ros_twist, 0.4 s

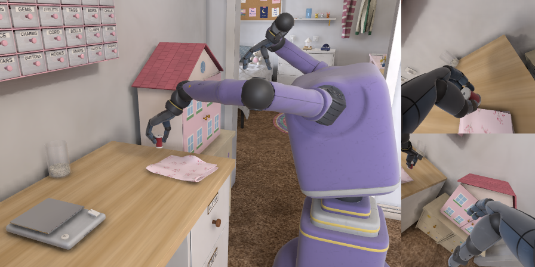R 414 9 303, 0 0 -100, 100 0 0, 83, tips 17 -11 104, 26 92 107, 7 92 107. L 663 423 90, 1 1 -100, -88 -47 -1, 17, tips 17 -24 105, 26 -57 106, 7 -57 106. Camera 109 1411 507, 35 -88 -33, -93 -37 -1

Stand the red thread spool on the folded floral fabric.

right_twist: {linear: {x: 0.000, y: 0.000, z: 0.000}, angular: {x: 0.00, y: 0.00, z: 0.00}}
right_gripper: {position: 0.083}
right_thumb: {thumb_x: 0.000, thumb_y: 0.000, thumb_z: 0.000}
right_index: {index_x: 0.000, index_y: 0.000, index_z: 0.000}
right_middle: {middle_x: 0.000, middle_y: 0.000, middle_z: 0.000}
left_twist: {linear: {x: -0.183, y: 0.040, z: -0.034}, angular: {x: -0.01, y: 0.01, z: 0.00}}
left_gripper: {position: 0.002}
left_thumb: {thumb_x: 0.000, thumb_y: 0.000, thumb_z: 0.000}
left_index: {index_x: 0.000, index_y: 0.000, index_z: 0.000}
left_middle: {middle_x: 0.000, middle_y: 0.000, middle_z: 0.000}
